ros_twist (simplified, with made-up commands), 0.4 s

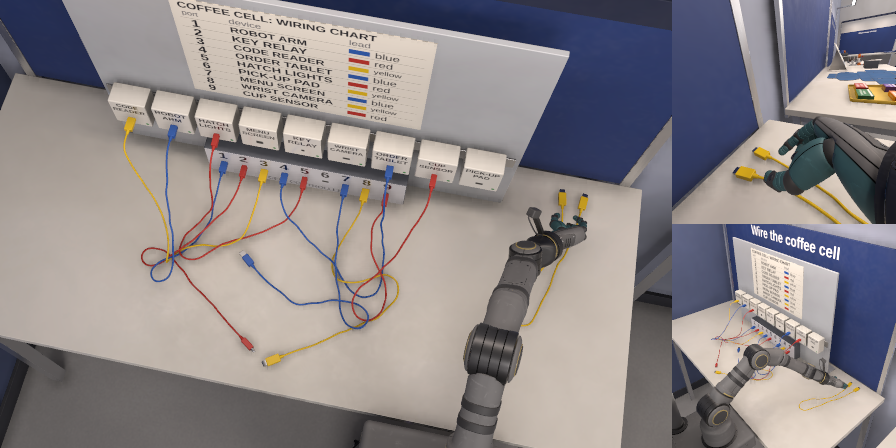R 682 -159 61, 76 5 -65, 7 -100 0, 16, tips 13 19 104, 12 59 105, 5 37 63. Base. Camera -86 193 1755, 36 7 -93, 20 -98 0

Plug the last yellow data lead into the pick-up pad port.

twist: {linear: {x: 0.014, y: 0.002, z: -0.022}, angular: {x: 0.00, y: 0.00, z: 0.00}}
gripper: {position: 0.016}
thumb: {thumb_x: 0.000, thumb_y: 0.000, thumb_z: 0.000}
index: {index_x: 0.000, index_y: 0.000, index_z: 0.000}
middle: {middle_x: 0.000, middle_y: 0.000, middle_z: 0.000}
cmd_vel: {linear: {x: 0.000, y: 0.000}, angular: {z: 0.000}}
